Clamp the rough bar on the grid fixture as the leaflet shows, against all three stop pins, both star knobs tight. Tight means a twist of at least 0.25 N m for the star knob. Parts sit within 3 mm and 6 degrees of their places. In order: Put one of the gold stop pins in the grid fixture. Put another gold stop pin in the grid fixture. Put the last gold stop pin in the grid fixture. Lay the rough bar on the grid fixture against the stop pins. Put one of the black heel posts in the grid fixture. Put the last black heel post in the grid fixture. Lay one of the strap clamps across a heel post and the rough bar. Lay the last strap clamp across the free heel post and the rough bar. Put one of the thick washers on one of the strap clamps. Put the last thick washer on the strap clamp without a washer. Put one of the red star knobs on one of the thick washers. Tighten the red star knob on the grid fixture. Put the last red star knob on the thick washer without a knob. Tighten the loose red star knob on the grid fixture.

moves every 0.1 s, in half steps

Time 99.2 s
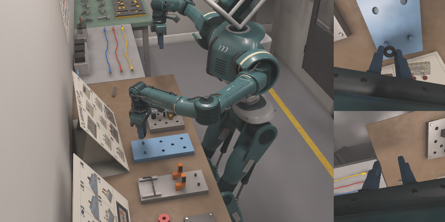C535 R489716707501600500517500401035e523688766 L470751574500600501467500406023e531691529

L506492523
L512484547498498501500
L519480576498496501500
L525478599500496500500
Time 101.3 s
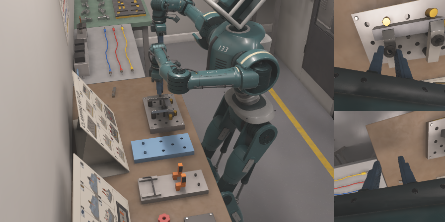C535 R489716707501600500517500401035e523688766 L488745647499600500477500403023e508687573

L497502497
L499504496
L499510498
L499518498
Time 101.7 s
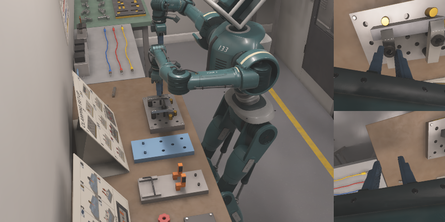C535 R489716707501600500517500401035e523688766 L488746647499600500477500403023e508688573

L500524500
L499520498
L499512498
hold
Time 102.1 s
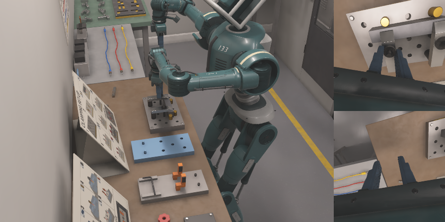C535 R489716707501600500517500401035e523688766 L487750647499600500477500403023e508690573

hold
hold
L500500500500500500515
L500500500500500500511
hold
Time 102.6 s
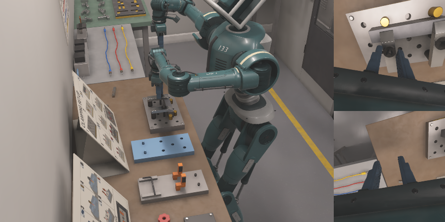C535 R489716707501600500517500401035e523688766 L487750646499600500477500403034e508690573

hold
L500500500
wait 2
L500478500
L502456499e501470497
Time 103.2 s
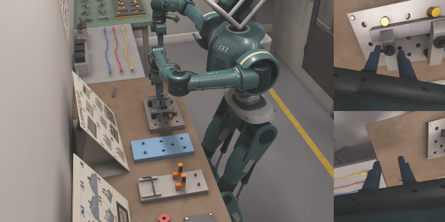C535 R489716707501600500517500401035e523688766 L488747646499600500477500403034e508689573

L502446493500498500500
L500446481500496500524
L500452449500494500500
L501460417500490500500
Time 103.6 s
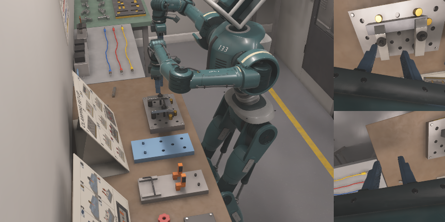C535 R489716707501600500517499401035e523688766 L488736639499600500481500402053e509683568

L504474399499486498500
L504484395499486498500
L505490391499486498500e545490409
L506490388498486501500
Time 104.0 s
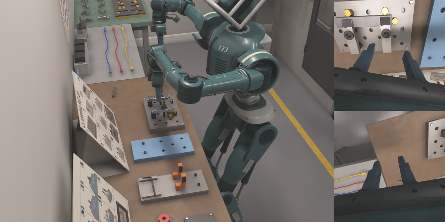C535 R489716707501600500517499401035e523688766 L488733616500600500491500400058e517681548

L504492389498486501500
L502498389500486500500
L501502390499484498500
L499502391499484498500
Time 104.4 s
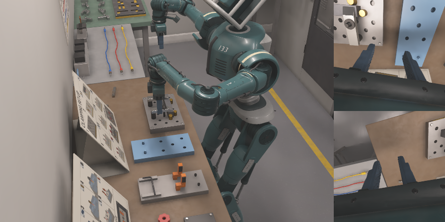C535 R489716707501600500517499401035e523689766 L488732593499600500502500400058e529682531

L499502392500486500500
L499502392498486501500e565502448
L505504391497486499500e565500455
L507504390499486498500e566504458
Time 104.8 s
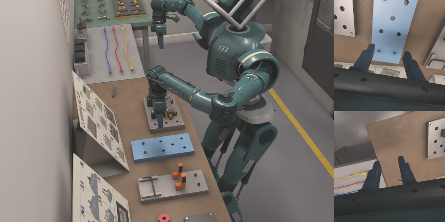C535 R489716707501600500517499401035e523688766 L488733569500600500513500401058e543683519

L507506385500486500500e567510462
L505508384498486501500e563510468
L504508389498484501500e554504478
Re500502500 L504506393500484500500
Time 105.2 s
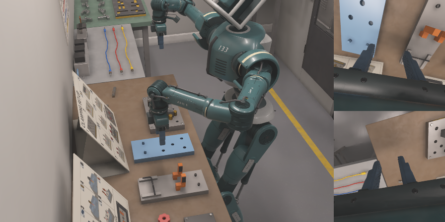C535 R489716707501600500517500401035e523689766 L489735545499600500524500403058e556685512

L504506393500486500500
L505506391498486501500
L505510391497486499500
L504506393500486500500
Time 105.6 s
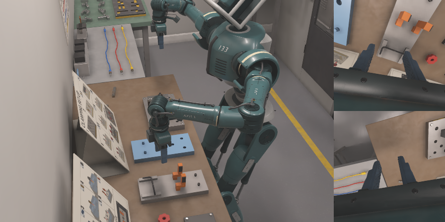C535 R489716707501600500517500401035e523688766 L489736522500600500533500406058e563686510

L504512393500486500500
L508518392498486501500
L506522392498486501500
L504524395498486501500
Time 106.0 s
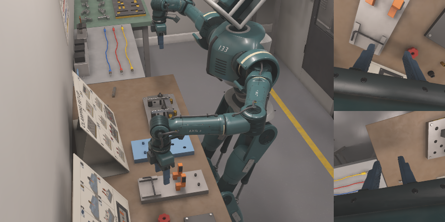C535 R489716707501600500517500401035e523688766 L490740499500600500543500410058e565688509

L504536399498486501500
L505548403498486501500
L505564420500490500500
L501574441500492500500
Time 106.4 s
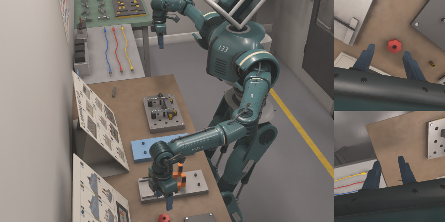C535 R489716707501600500517500401035e523688766 L491751480500600501551501414058e560692511

L497568467
L495552487e484514508
L495530498498500501500
hold
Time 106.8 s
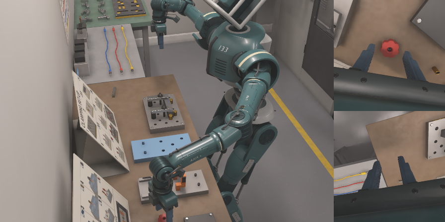C535 R489716707501600500517500401035e523688766 L490760477500600500552500415058e555696513

hold
hold
L499512498500510500500
L501524497500520500500
